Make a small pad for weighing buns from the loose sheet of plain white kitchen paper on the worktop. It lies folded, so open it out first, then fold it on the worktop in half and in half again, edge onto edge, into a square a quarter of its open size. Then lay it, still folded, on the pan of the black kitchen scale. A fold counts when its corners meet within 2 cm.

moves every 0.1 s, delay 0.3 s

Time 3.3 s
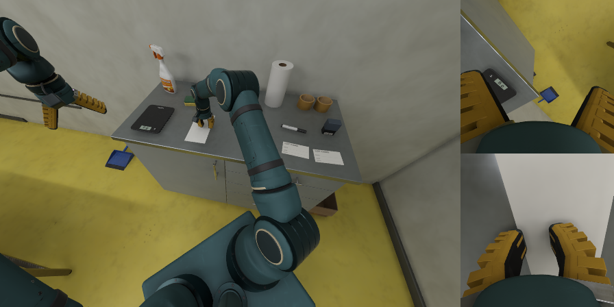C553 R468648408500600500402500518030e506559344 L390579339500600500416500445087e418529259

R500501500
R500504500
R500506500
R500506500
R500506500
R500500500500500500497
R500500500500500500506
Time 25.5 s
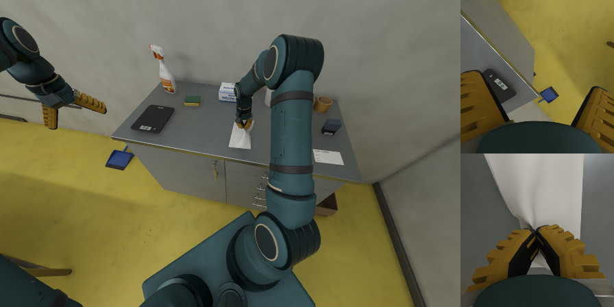C553 R519640398507600499402507518000e533539335 L390579339500600500417500445087e418529259

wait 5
R495495501499500495500
R489490503498500489500
R483488503497500482500
R480490504496500478500
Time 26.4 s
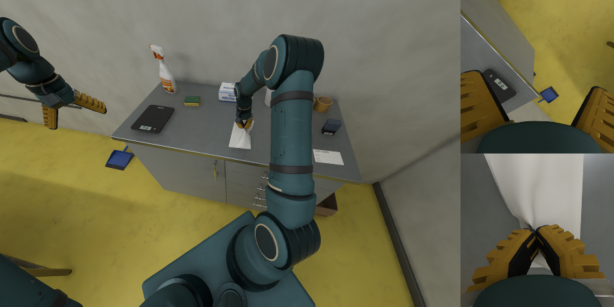C553 R519640398508600499402508518000e533539335 L390579339500600500417500445087e418529259

R477492504495500475500
R477494505495500474500
R477497505495500475500
R476500505495500475500
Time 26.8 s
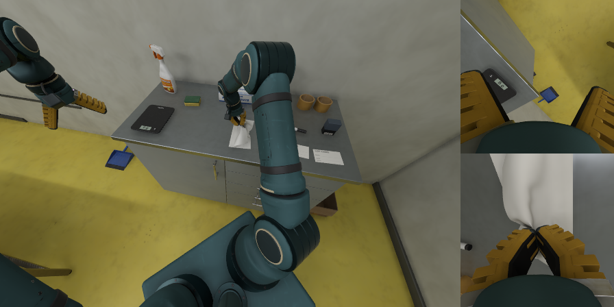C553 R512636400533594494407534517000e521542336 L390579339500600500417500445087e418529259

R477503504496500476500
R476505504496500476500
R476508505496500476500
R474512505496500479500
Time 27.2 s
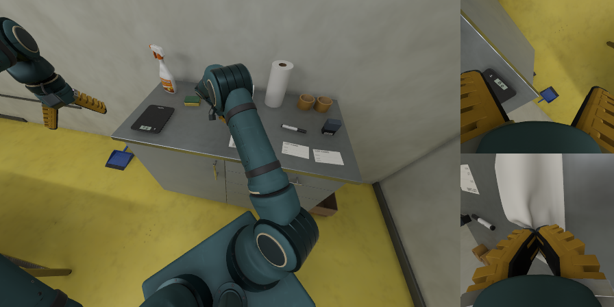C553 R502634402564576488426566514000e501554339 L390579339500600500417500445087e418529259

R475516505497500485500
R477518504498500492500
R482516503
R488512502
